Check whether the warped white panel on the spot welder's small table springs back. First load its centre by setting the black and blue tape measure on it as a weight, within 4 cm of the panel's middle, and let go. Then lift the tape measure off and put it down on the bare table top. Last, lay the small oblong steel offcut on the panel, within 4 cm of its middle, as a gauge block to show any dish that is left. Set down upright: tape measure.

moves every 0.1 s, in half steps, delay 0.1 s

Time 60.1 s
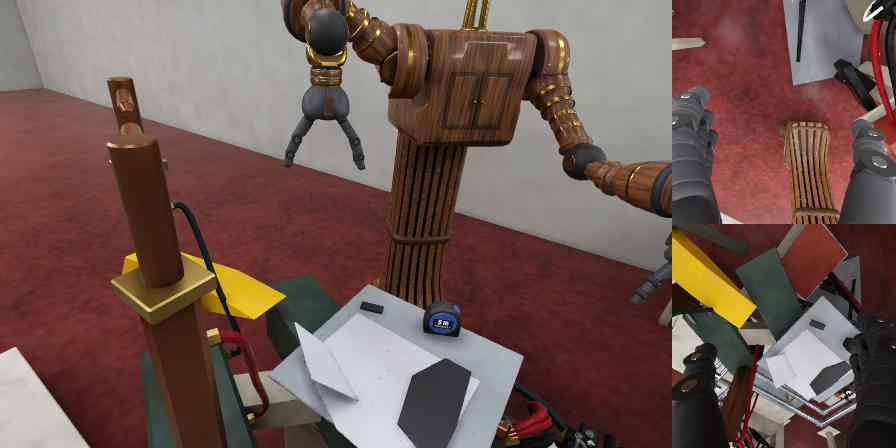C528 R497558434500600500599500514126t500425645i523574647m500574647r477574647e478470512 L685619406500600500401500486126t500576645i523426647m500426647r477426647e673573490

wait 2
R498500500
R496500500498498500500
R492500500 L500498500
R490500500498496498500
R486500501498494498500
R484500501496494498500
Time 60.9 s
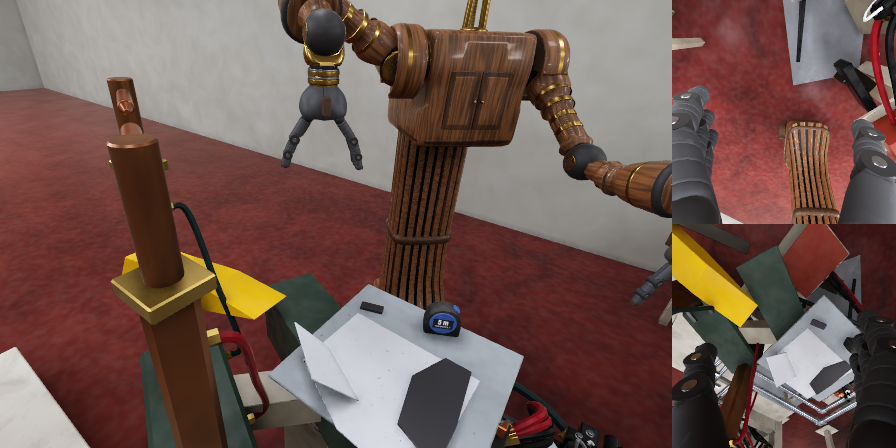C528 R495558434501600499599500516126t500425645i523574647m500574647r477574647e476472513 L685619406500600500401500486126t500576645i523426647m500426647r477426647e673573490

R482502499496494498500
R480504499496492498500
R478506499496492498500
R476506499494492498500
R476508499494490498500
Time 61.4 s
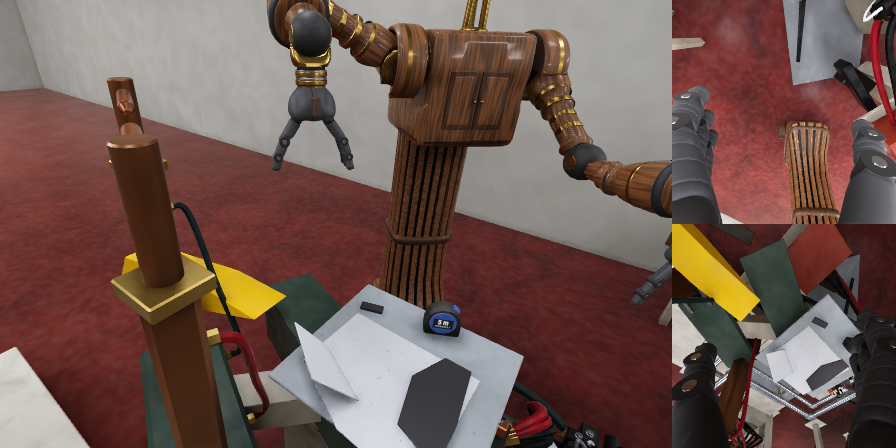C528 R490559433503600495597498523126t500425645i523574647m500574647r477574647e470479517 L685619406500600500401500486126t500576645i523426647m500426647r477426647e673573490

R476510499494488498500
R474514499494488498500
R474516497494488498500
R476520495492488498500
R478522495492488498500
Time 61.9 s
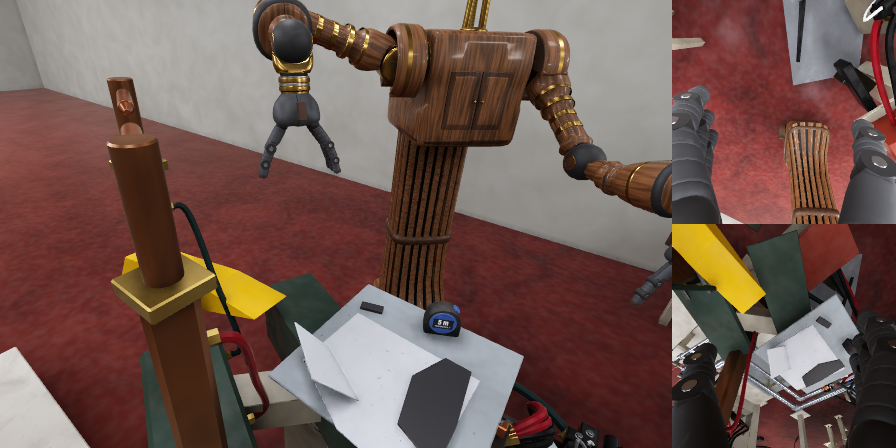C528 R483563432506599489594498533126t500425645i523574647m500574647r477574647e463493522 L685619406500600500401500486126t500576645i523426647m500426647r477426647e673573490

R482524493492486498500
R484528493492486498500
R488532490492486498500
R492534488492486498500e496568500 Le500500500
R496536488494484498500e500570500
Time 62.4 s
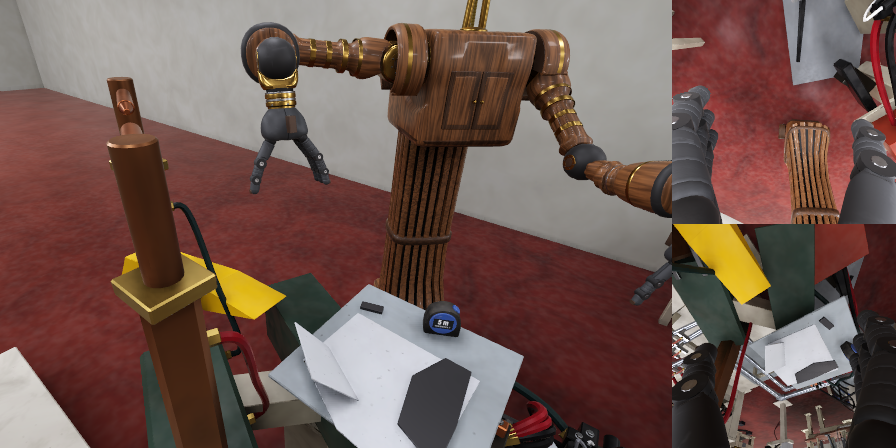C528 R479570430510598483589499545126t500425645i523574647m500574647r477574647e458514524 L685619406500600500401500486126t500576645i523426647m500426647r477426647e673573490

R501536486492484498500e506580494
R505538482492484498500e510584492
R511540480492484498500
R517540477492484500500
R525540475492484500500
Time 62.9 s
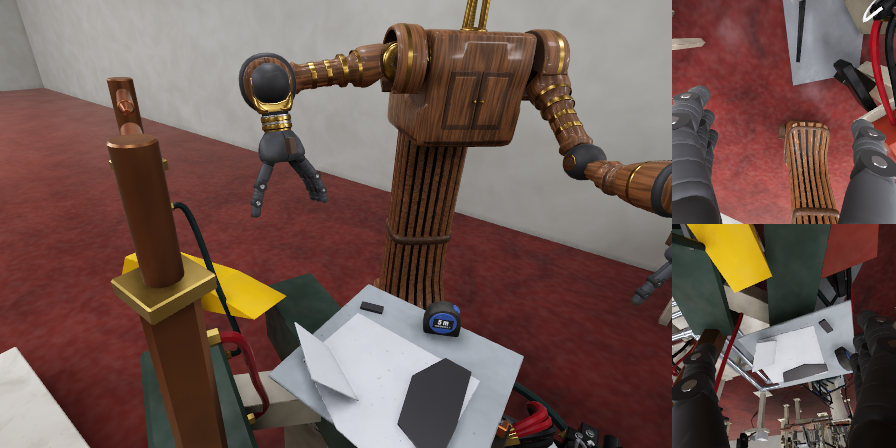C528 R479580425515596478581500559126t500425645i523574647m500574647r477574647e460535522 L685619406500600500401500486126t500576645i523426647m500426647r477426647e673573490

R531538473494482498500
R537536473494482498500
R541536470494482500500
R547532470494482500500
R553528470494482498500
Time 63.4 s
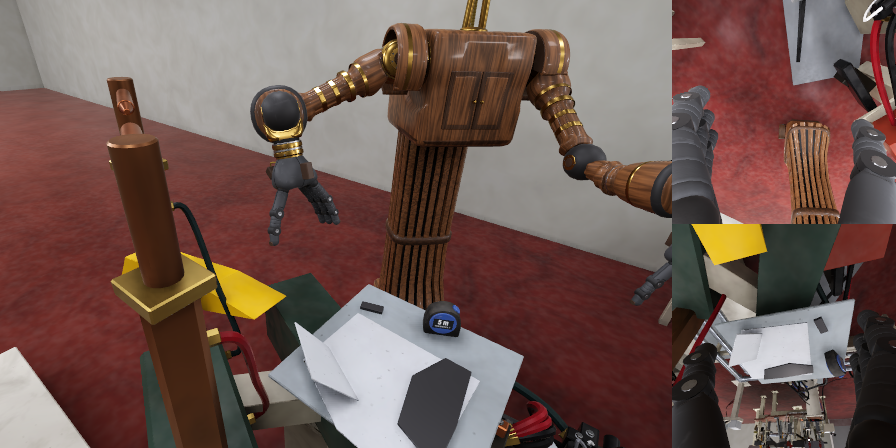C528 R488591418520595475570504571126t500425645i523574647m500574647r477574647e469556515 L685619406500600500401500486126t500576645i523426647m500426647r477426647e673573490

R557526470494482498500
R561522468494482500500
R563518467494482500500
R567514469494482500500
R569510471494482500500
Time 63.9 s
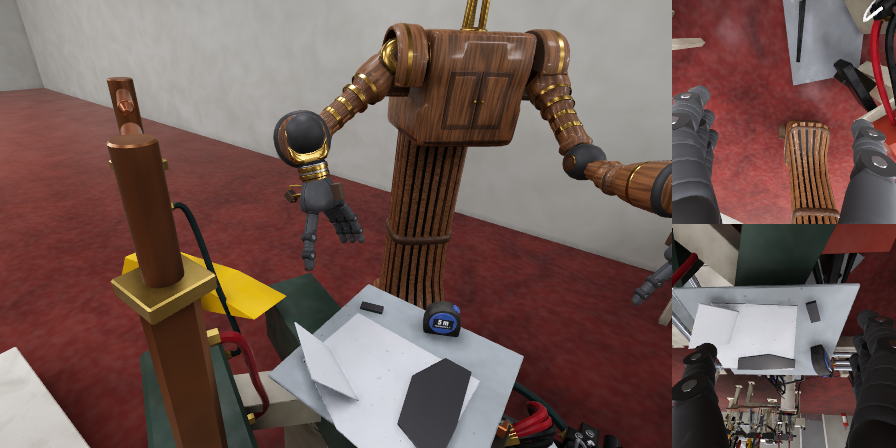C528 R504598409526593474557507582126t500425645i523574647m500574647r477574647e484571505 L685619406500600500401500486126t500576645i523426647m500426647r477426647e673573490

R569506473494484500500
R567502475496484500500
R567498475496484500500
R565498477496484500500
R563496481496484500500
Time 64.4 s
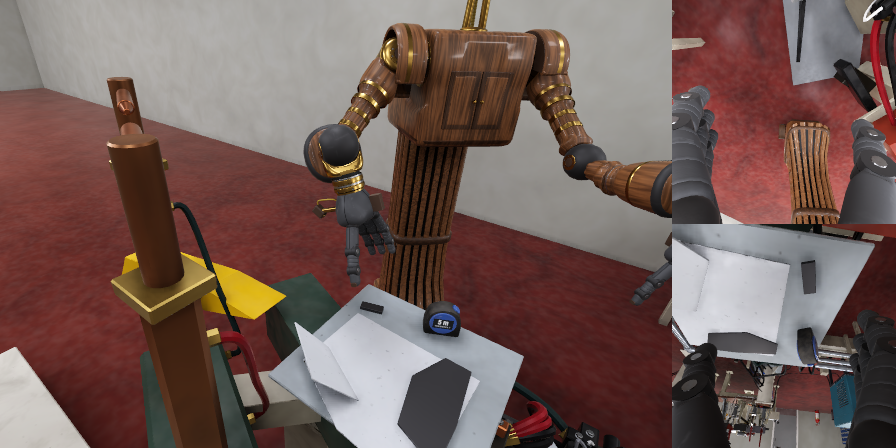C528 R523599401530592475543511590126t500425645i523574647m500574647r477574647e501579495 L685619406500600500401500486126t500576645i523426647m500426647r477426647e673573490

R559492484496486500500
R557492486496486500500
R551490486498488500500
R548490488498490500500
R542490490496490500500
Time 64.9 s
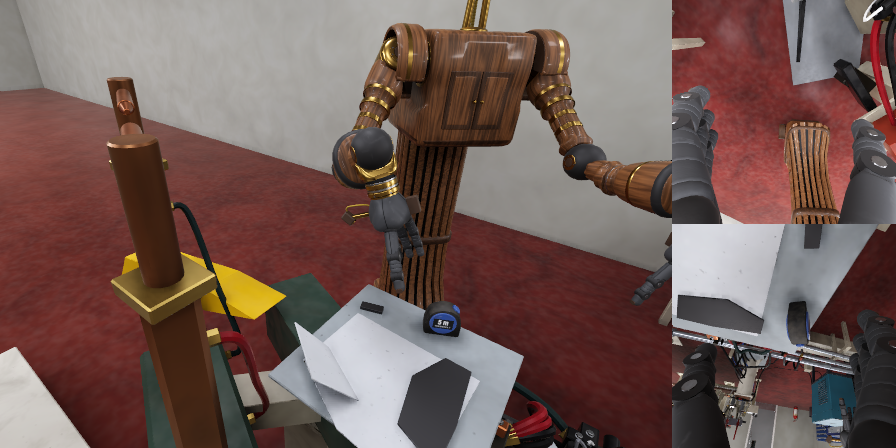C528 R539598397533591476530513594126t500425645i523574647m500574647r477574647e515582488 L685619406500600500401500486126t500576645i523426647m500426647r477426647e673573490

R536492495498490500500
R532490495498492500500
R526492495498496500500
R520494497498496500500
R512496500
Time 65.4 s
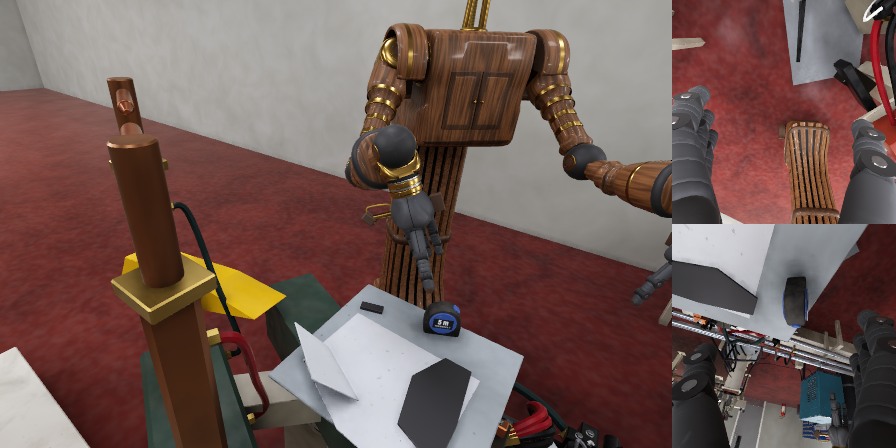C528 R549596395535591477523516596126t500425645i523574647m500574647r477574647e523582484 L685619406500600500401500486126t500576645i523426647m500426647r477426647e673573490

R506498500500498500500
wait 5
R500498502
hold
hold
R502508500t500502500i500498500m500498500r500498500
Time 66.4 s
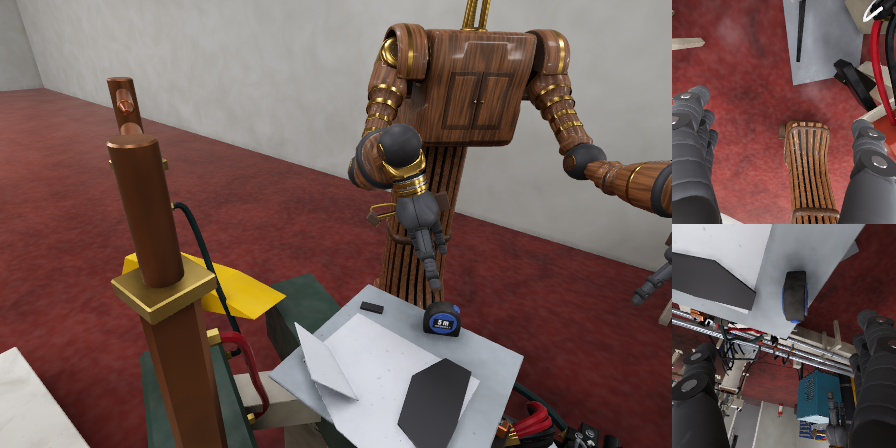C528 R550595395535591477521516596126t500425645i523574647m500574647r477574647e524582484 L685619406500600500401500486126t500576645i523426647m500426647r477426647e673573490

R506518500t500511500i500489500m500489500r500489500
R510530500500502500500t500512500i500488500m500488500r500488500
R512538498t500510499i500489499m500489499r500489499
R516550497500502500500t500507499i500490499m500490499r500490499
R520558495500502500500t500506500i500489500m500489500r500489500
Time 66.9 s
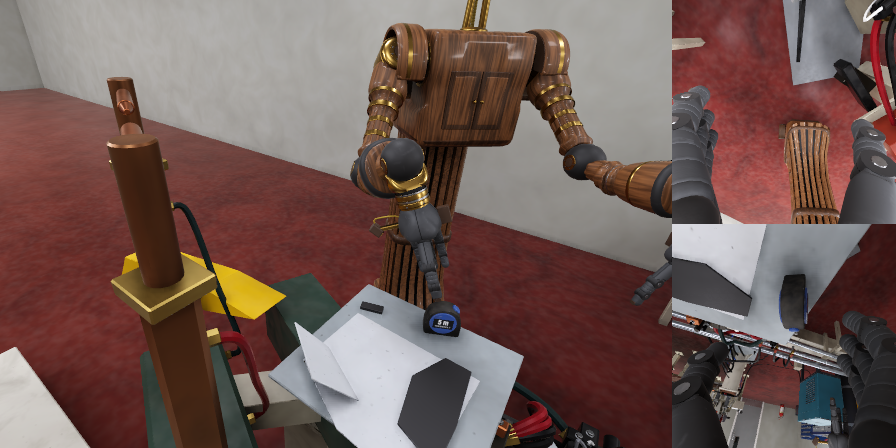C528 R552603394535591477522516596104t500437645i523559647m500559647r477559647e526584486 L685619406500600500401500486126t500576645i523426647m500426647r477426647e673573490

R520558495t500506500i500488500m500488500r500488500
R518556497500502500500t500507500i500488500m500488500r500488500
R516548497498504500500t500508500i500488500m500488500r500488500
R514542497t500509499i500488500m500488500r500488500
R512536498t500510499i500489500m500489500r500489500
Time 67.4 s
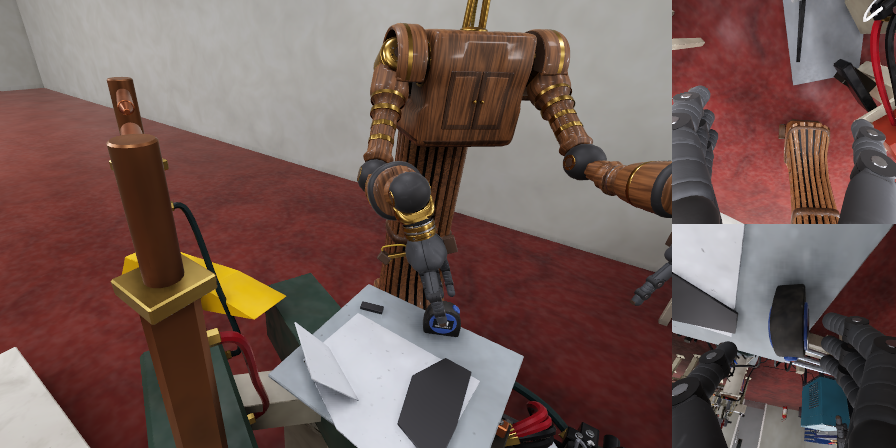C528 R557618393534591476524516596078t500446645i523542647m500542647r477542647e531588489 L685619406500600500401500486126t500576645i523426647m500426647r477426647e673573490

R510528498500502500500t500510500i500495500m500495500r500495500
R508520500t500511500i500496500m500496500r500496500
R506514500t500510500
R502506500t500503500i500499500m500499500r500499500
Rt500506499i500495499m500495499r500495499
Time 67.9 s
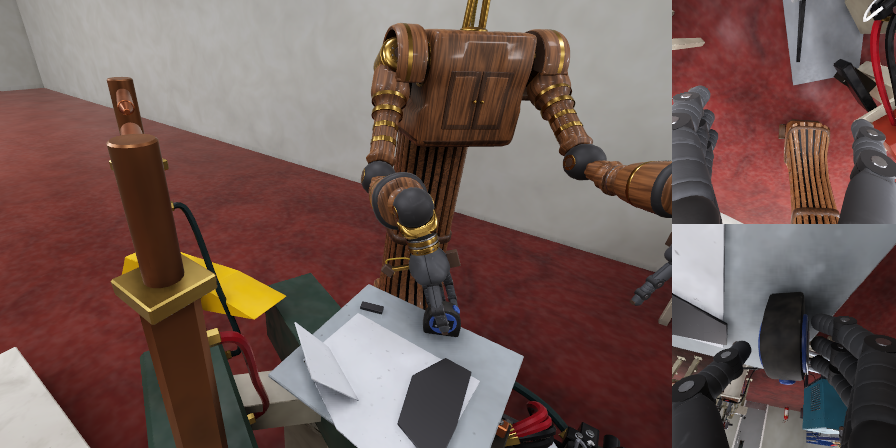C528 R560624392534591476525516596055t500460645i523533647m500533647r477533647e534590490 L685619406500600500401500486126t500576645i523426647m500426647r477426647e673573490

Rt500503500i500499500m500499500r500499500
Rt500505500
Rt500503500i500499500m500499500r500499500
R500500502t500503500i500497500m500497500r500497500
Rt500510500i500489500m500489500r500489500
R500500500t500512500i500488500m500488500r500488500
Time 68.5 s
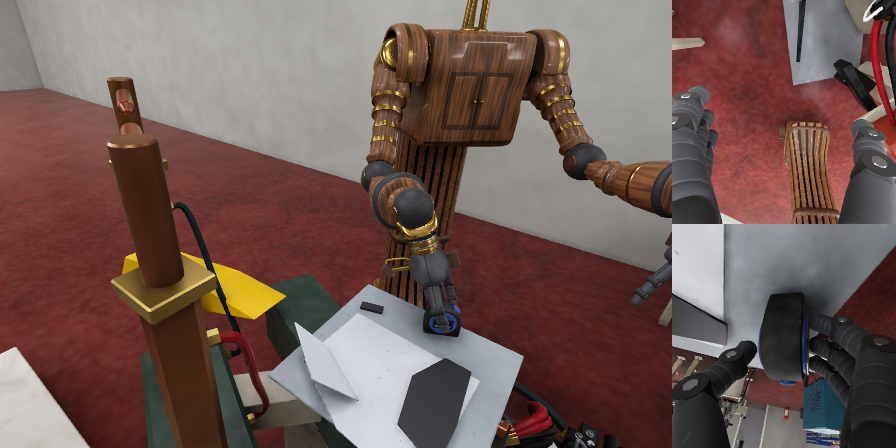C528 R560624392534591476525516595048t500465645i523531646m500531646r477531646e534590490 L685619406500600500401500486126t500576645i523426647m500426647r477426647e673573490

R500500500t500512500i500494500m500494500r500494500
Rt500505500i500495500m500495500r500504500
Rt500504499i500497499m500497499r500497499
Rt500513496i500492498m500492498r500492498
R500498500t500521492i500488496m500488496r500486497
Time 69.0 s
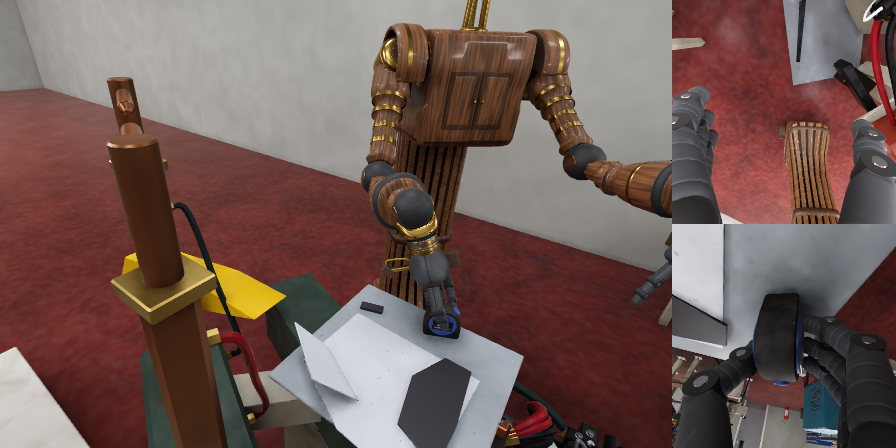C528 R560624392534591476525516595030t500474645i523522647m500522647r477524647e534590490 L685619406500600500401500486126t500576645i523426647m500426647r477426647e673573490

R498484502t500522491i500487496m500488496
R492468500t500523491i500486496m500487496r500488497
R474452497500504500500t500521492
R453446488500510500500
R435460467500520500500i500487496
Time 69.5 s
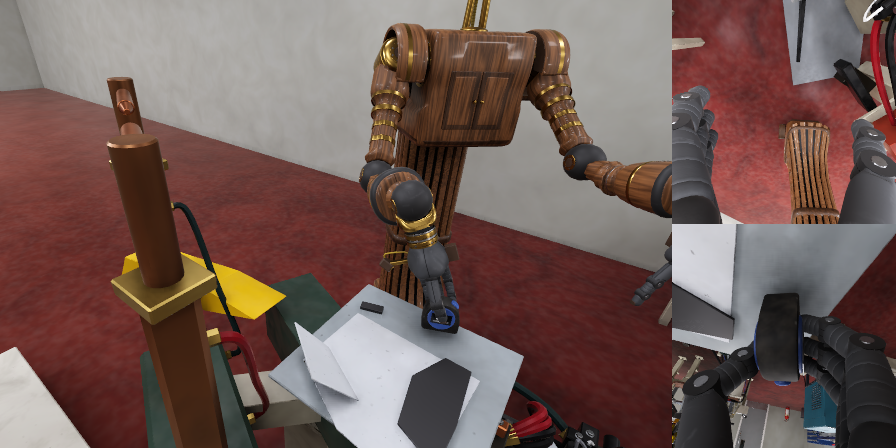C528 R557619392534591476526516595027t500476644i523521647m500521647r477521647e532589489 L685619406500600500401500486126t500576645i523426647m500426647r477426647e673573490

R422480445500530500500
R417492433500534500500t500520493
R419496431500536500500t500519493
R421498433498536502500
R426500439498534502500i500488496m500488496r500489496
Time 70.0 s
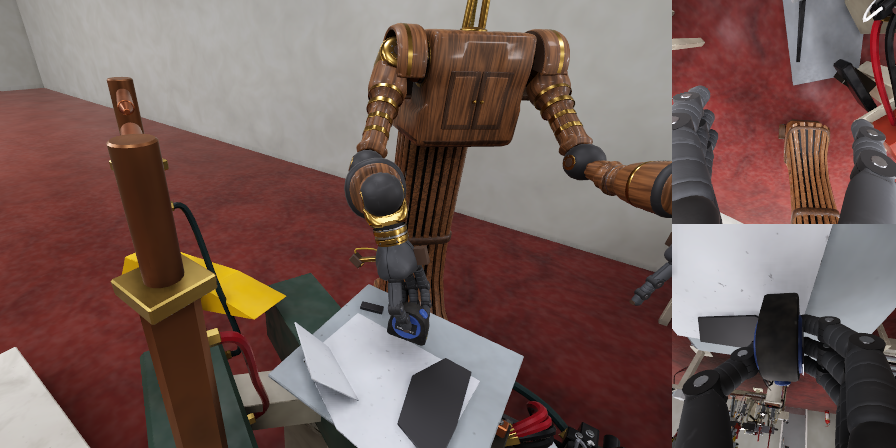C528 R537614377526591468550515585027t500476644i523521647m500521647r477521647e524578480 L685619406500600500401500486126t500576645i523426647m500426647r477426647e673573490

R438510448498528500500
R452522460498522500500
R471534477500514502500
R488536490500508502500
R498530498
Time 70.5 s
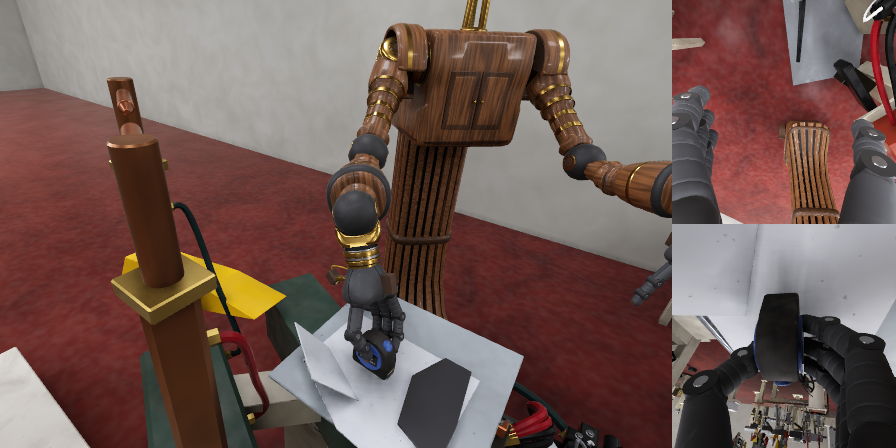C528 R522619364518591463569515571027t500476644i523521647m500521647r477521647e524566471 L685619406500600500401500486126t500576645i523426647m500426647r477426647e673573490

R500522502
R500512502
hold
hold
hold
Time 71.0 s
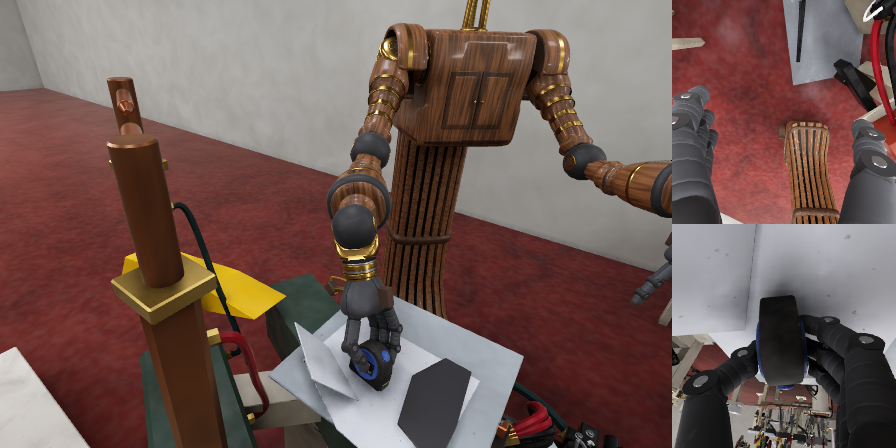C528 R521624364517591462570516570026t500476644i523520647m500520646r477520646e524565470 L685619406500600500401500486126t500576645i523426647m500426647r477426647e673573490

Rt500515495i500491497m500491497r500492497
Rt500505498i500497499m500497499r500497499
R500496500t500499500i500501500m500501500r500501500
R500494500t500498500i500502500m500502500r500502500
R496484504t500498500i500503500m500504500r500504500
R492472508t500497500i500504500m500504500r500504500
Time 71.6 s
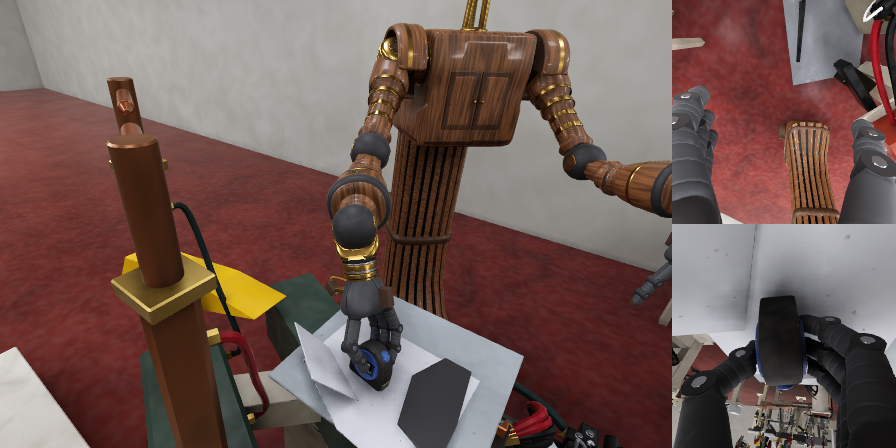C528 R521624364517591462570516570030t500473645i523521647m500522647r477522646e525565470 L685619406500600500401500486126t500576645i523426647m500426647r477426647e673573490

R487462515t500487500i500514500m500513500r500513500
R483456517t500485500m500512500r500512500
R485460515t500486500
R488470510t500497500
Rt500502500
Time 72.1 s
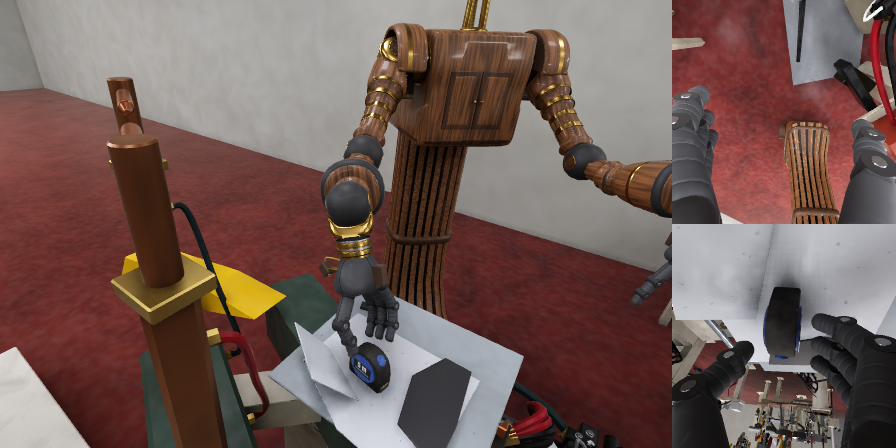C528 R518614367517591462570516570056t500460645i523535647m500534647r477534646e520568473 L685619406500600500401500486126t500576645i523426647m500426647r477426647e673573490

R500496502
R502498500
hold
Rt500501500
hold
R500490500t500502500i500499500m500499500r500499500
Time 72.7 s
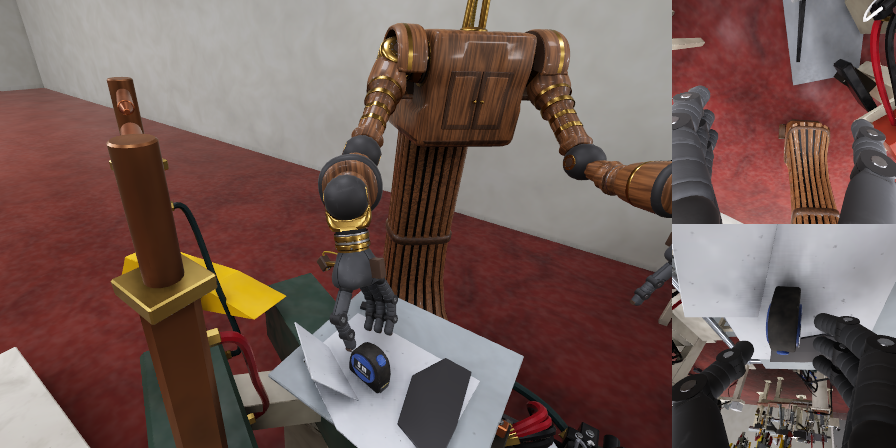C528 R517612367517591462570516570056t500462645i523536647m500536647r477536646e519568474 L685619406500600500401500486126t500576645i523426647m500426647r477426647e673573490

R500476498t500508499i500496500m500496500r500496500
R506470490500506500500t500502500i500499500m500499500r500499500
R513476477500516500500t500509498i500495499m500495499r500495499
R515504473500518500500t500500501i500499500m500499500r500499500
R509544482500512500500
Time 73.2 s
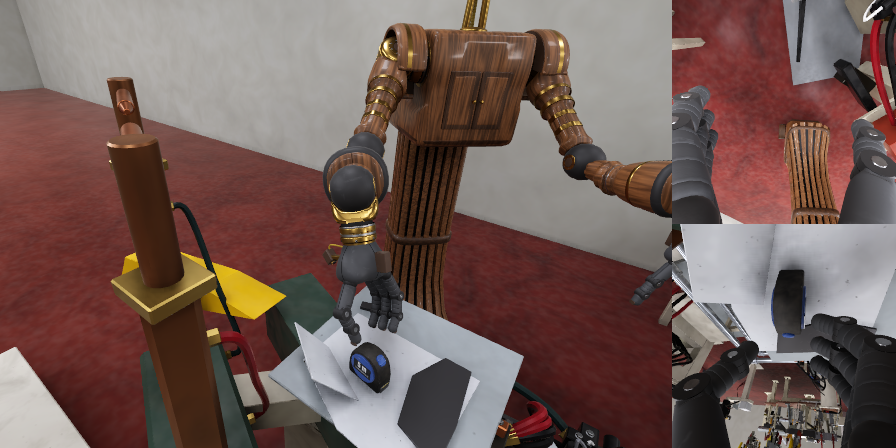C528 R519607364515591461574516565046t500468644i523532646m500532646r477532646e521565472 L685619406500600500401500486126t500576645i523426647m500426647r477426647e673573490

R504564492500506500500t500497501
R500560500m500501500
R498546502 L498498502
R498532502
R500518502
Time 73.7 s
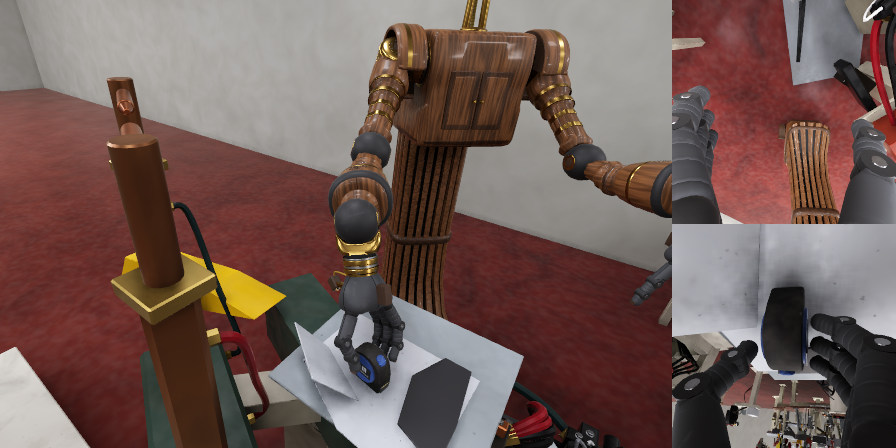C528 R519622362513591461577515562050t500466645i523533647m500533647r477533646e525565470 L685619406500600500401500486126t500576645i523426647m500426647r477426647e673573490

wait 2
R500498500
hold
Rt500509500i500491500m500492500r500492500
R500500500t500512500i500488500m500488500r500488500
Rt500512500i500488500m500488500r500488500
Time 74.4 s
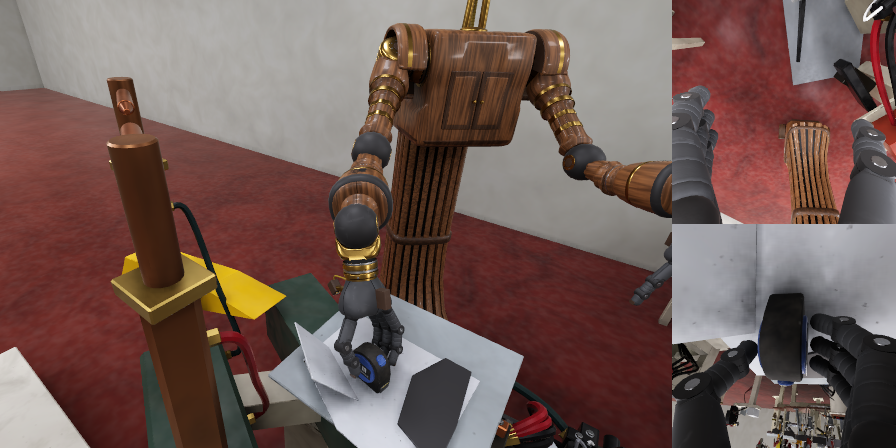C528 R519623362513591461577516562047t500467645i523531647m500532647r477531646e525565470 L685619406500600500401500486126t500576645i523426647m500426647r477426647e673573490

Rt500503499i500499500m500499500r500499500
Rt500507497i500498499m500499499r500499499
Rt500515494i500493497m500495498r500495498
Rt500520492i500489496m500491497r500491497
Rm500491497r500490497
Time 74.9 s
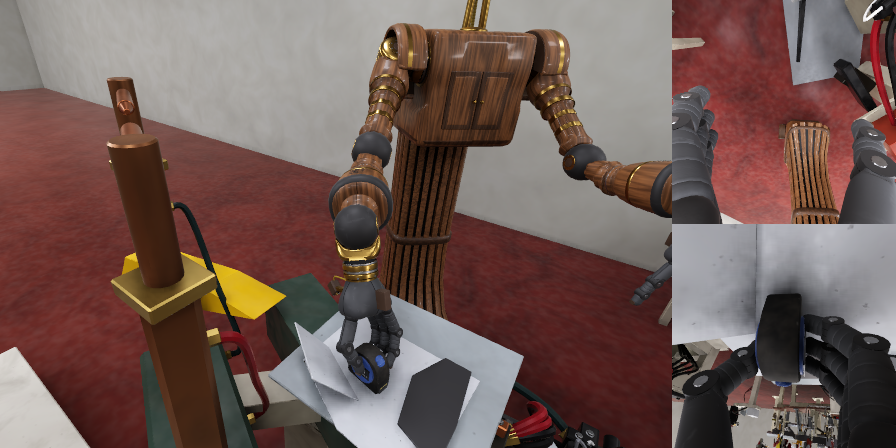C528 R519624362513591461577516562029t500477644i523523646m500524646r477523646e525564470 L685619406500600500401500486126t500576645i523426647m500426647r477426647e673573490

R500492502t500520492i500486496m500488496r500487496
R500478502t500519493m500488497
R508460508500496500500
R521448519500490500500i500487496r500488497
R537452535498480500500
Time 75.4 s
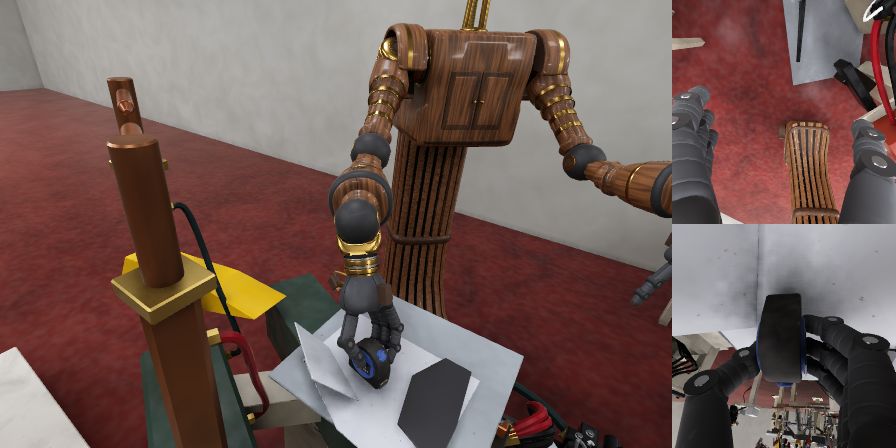C528 R520620363513591461576516563027t500478644i523523646m500523646r477523646e525566471 L685619406500600500401500486126t500576645i523426647m500426647r477426647e673573490

R556472550500470500500
R566490559500466500500
R568498561500464500500
R570500561500462500500
R570498559500462498500
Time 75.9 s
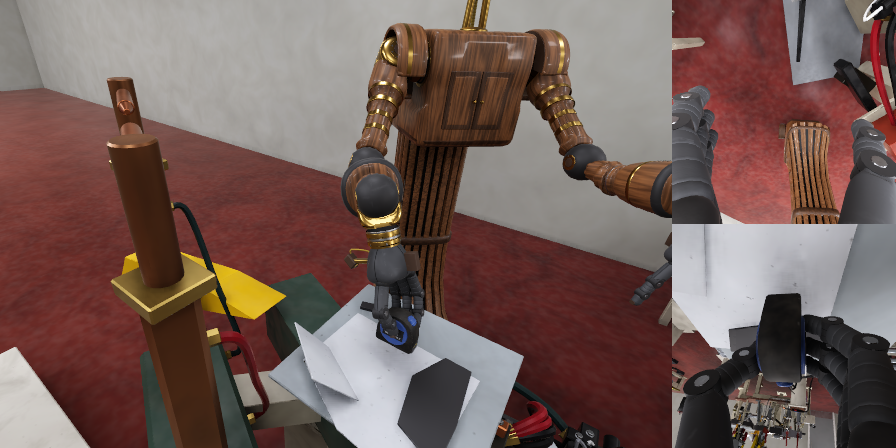C528 R535614376522591465557517580027t500478644i523523646m500523646r477523646e524578480 L685619406500600500401500486126t500576645i523426647m500426647r477426647e673573490

R568498559502464498500
R566500555502466500500
R562510546500472500500
R555524530500480500500
R543534514502488498500
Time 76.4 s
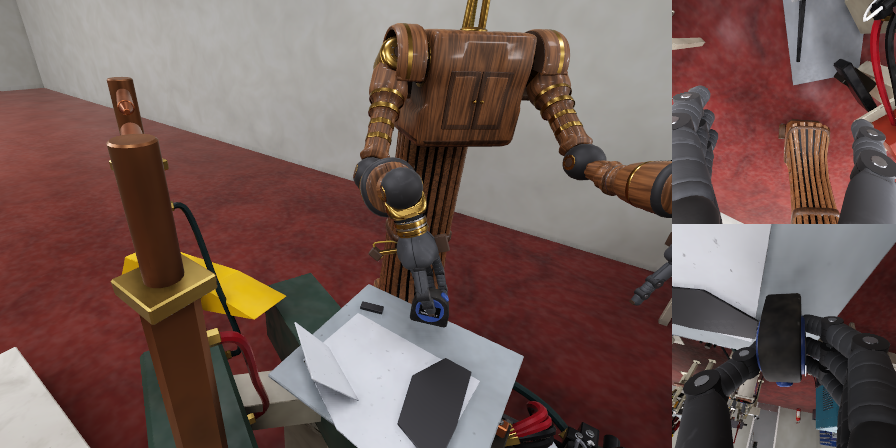C528 R553615391532591474530517594027t500478644i523523646m500523646r477523646e529587488 L685619406500600500401500486126t500576645i523426647m500426647r477426647e673573490

R526538503
R512532500
R504522500
R502512502
hold
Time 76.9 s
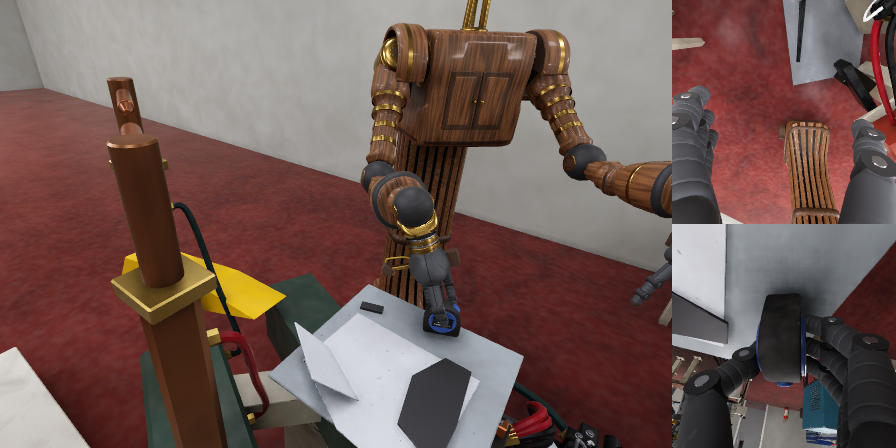C528 R559624392534591476525515596027t500478644i523523646m500523646r477523646e534589490 L685619406500600500401500486126t500576645i523426647m500426647r477426647e673573490

hold
R500498500
hold
Rt500510497i500493498m500494498r500494498
Rt500501500i500499500m500499500r500499500
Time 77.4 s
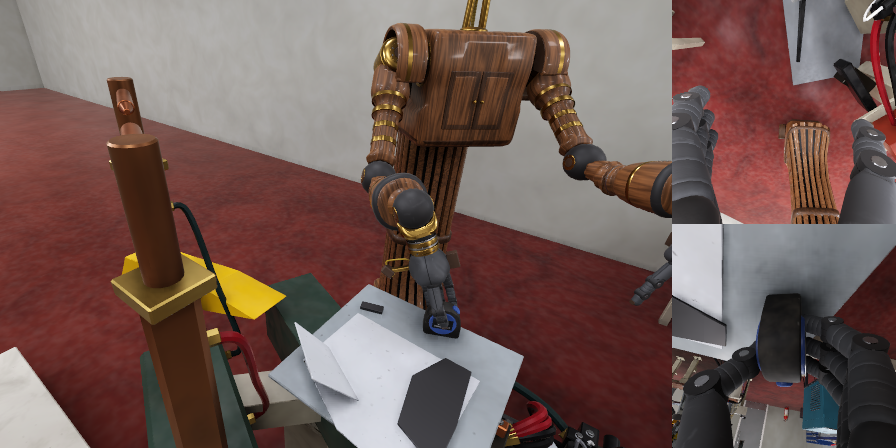C528 R560624392534591476525515596027t500478644i523523646m500523646r477523646e534590490 L685619406500600500401500486126t500576645i523426647m500426647r477426647e673573490

R500496502t500499500i500502500m500502500r500502500
Rt500498500i500503500m500503500r500503500
R498490502t500497500i500504500m500504500r500504500
R492480502t500492500i500508500m500508500r500508500
R484468503t500483500i500513500m500513500r500513500
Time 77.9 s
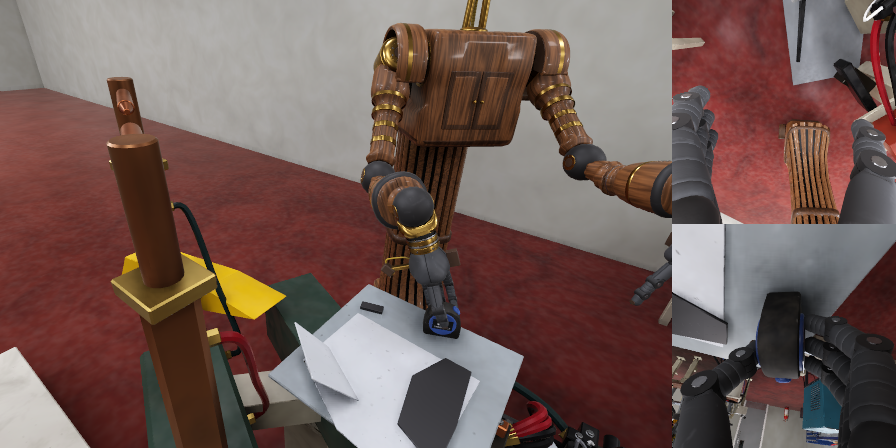C528 R559623392534591476525516596035t500474644i523527647m500527646r477526646e534590490 L685619406500600500401500486126t500576645i523426647m500426647r477426647e673573490

R478454505
R474444507t500491500
R472444507
R476452505
R484466503r500501500
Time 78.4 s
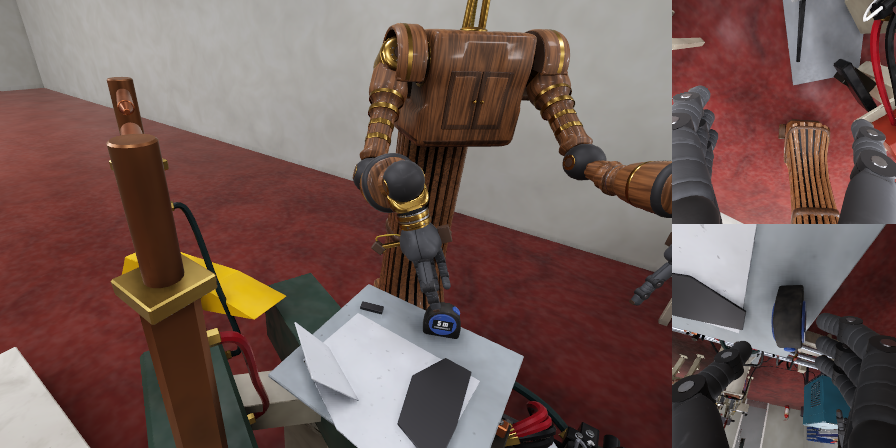C528 R553610394534591476525516595061t500460645i523538646m500538646r477538646e528587488 L685619406500600500401500486126t500576645i523426647m500426647r477426647e673573490

R492478502
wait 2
R500500500
hold
Rt500498501i500504501m500503501r500504501
Rt500489503i500515501m500511502r500517501
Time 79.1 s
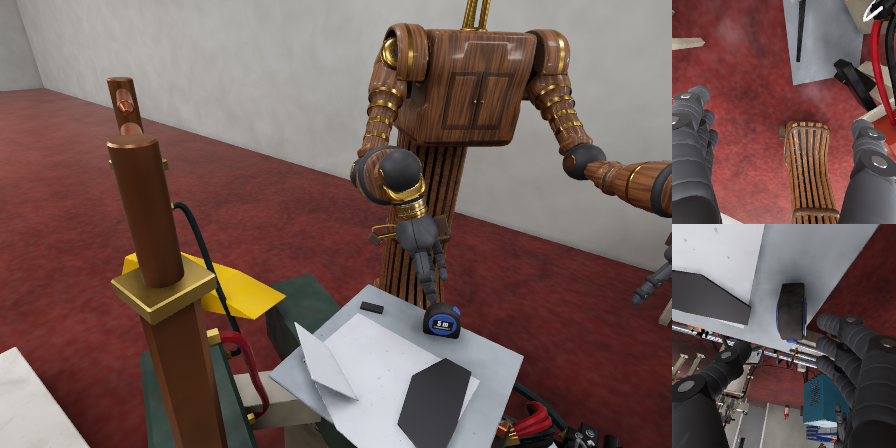C528 R551606394534591476525516596061t500460645i523538646m500538646r477539646e526586487 L685619406500600500401500486126t500576645i523426647m500426647r477426647e673573490

Rt500481503i500541496m500523502r500537499
Rt500473501i500551488m500529500r500554485
Rt500476499i500541486m500524498r500538487
Rt500484498i500520489r500521489
Rt500490498i500512490r500511492
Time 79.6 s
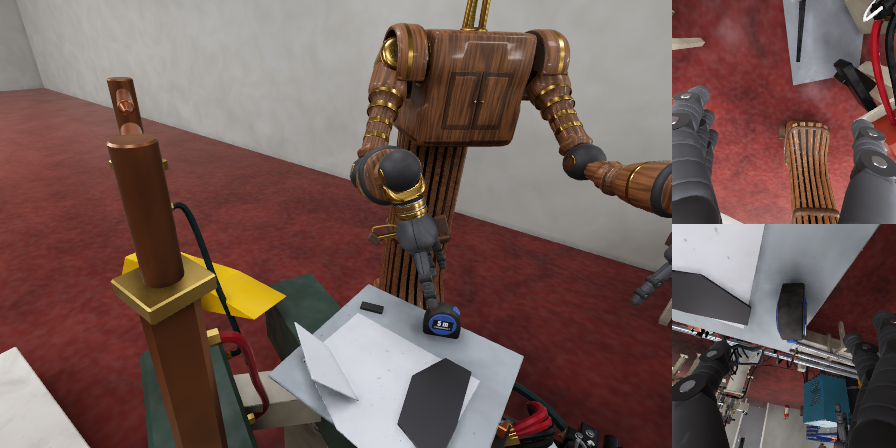C528 R551606394534591476525516596117t500434648i523590639m500569648r477590638e526586487 L685619406500600500401500486126t500576645i523426647m500426647r477426647e673573490

Rt500495498r500508493
Ri500506495
R496500504500500502500t500507499m500492500
R490504506502500504500t500511500m500489500
R482508511504502504500t500511499m500489499
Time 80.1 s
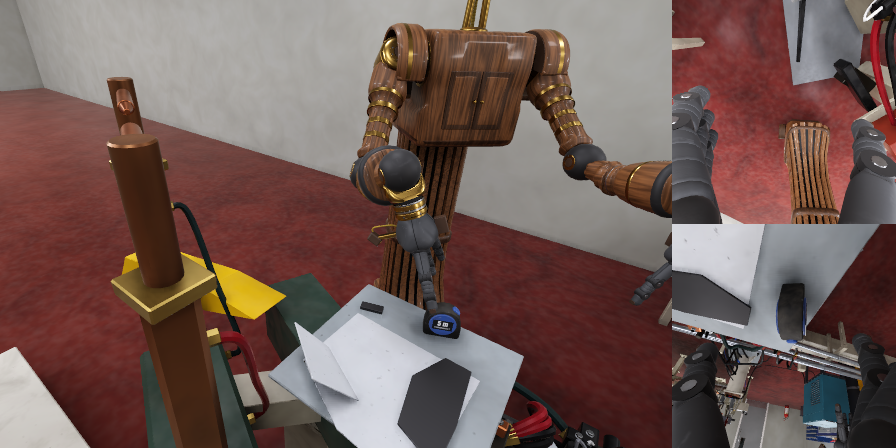C528 R551606394534591476525516596126t500427646i523602629m500571647r477602629e526586487 L685619406500600500401500486126t500576645i523426647m500426647r477426647e673573490

R475512515506502504500t500509499m500490499
R467516519510502508500t500507500m500489500
R459520522512504510500t500506500m500488500
R455522526512504510500t500506500m500488500
R453526528514504509500t500507499m500488495
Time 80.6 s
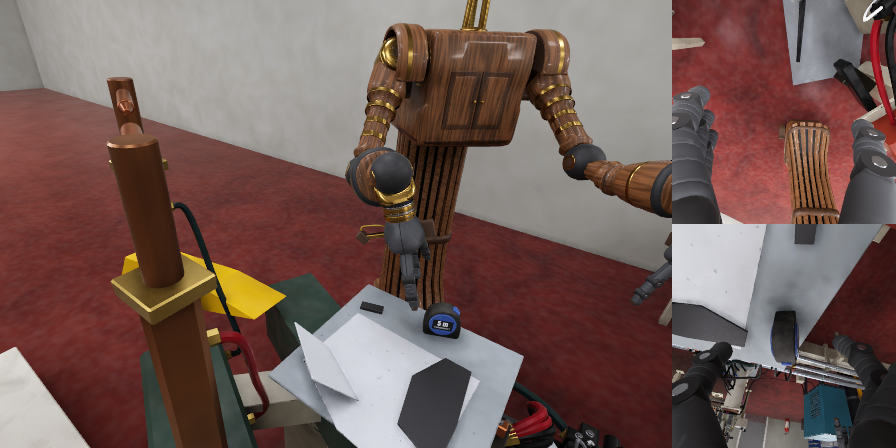C528 R543610398528594482526510596094t500441645i523603629m500552647r477602629e522586489 L685619406500600500401500486126t500576645i523426647m500426647r477426647e673573490

R451528528514504509500t500508499m500488490
R453532526514504507500t500508499m500487485
R457534524514504507500t500509498m500489489
R463538521512504508500t500509495m500490494
R471540517508504506500t500510491m500497498
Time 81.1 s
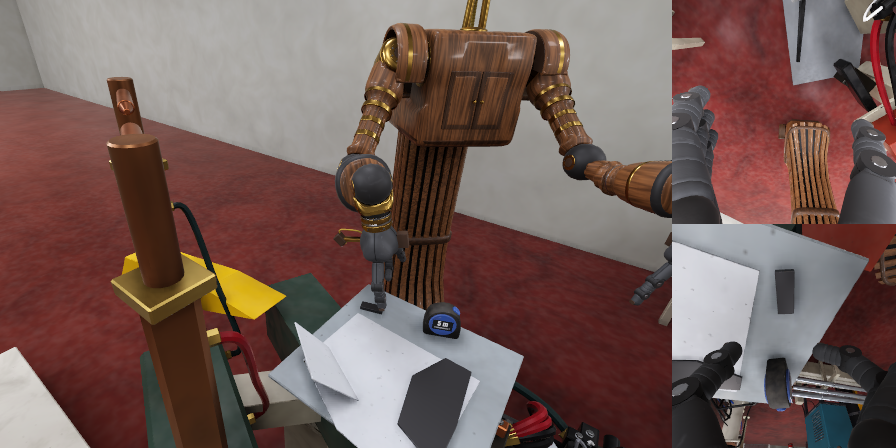C528 R530619406520598494530500596062t500451644i523603629m500531632r477602629e517586491 L685619406500600500401500486126t500576645i523426647m500426647r477426647e673573490

R480540511506504504500t500510488m500495499
R488536506504502504500t500512489
R496532504t500510493m500497500
R498524502t500508496
R500518500t500501502m500499500
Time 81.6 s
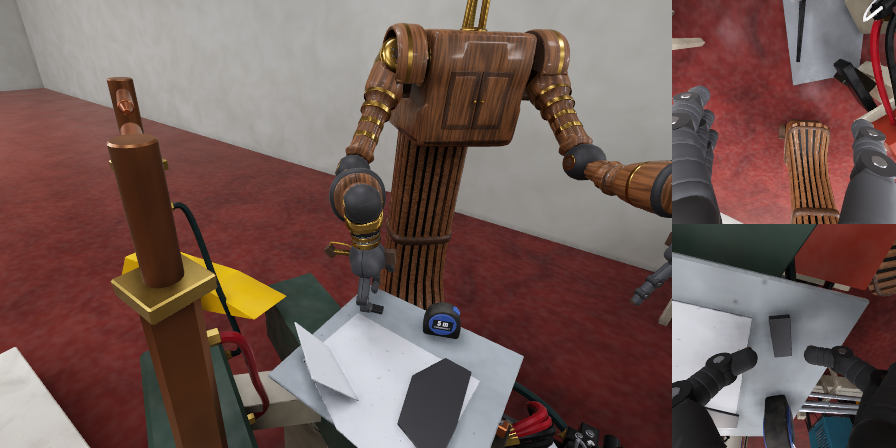C528 R525629408516599499532496595038t500469630i523603629m500525630r477602629e516587493 L685619406500600500401500486126t500576645i523426647m500426647r477426647e673573490

R500510500t500498503i500498502m500493498r500498502
Rt500503500i500500501m500499500r500500501
R500500502m500501500
Rm500503501
hold
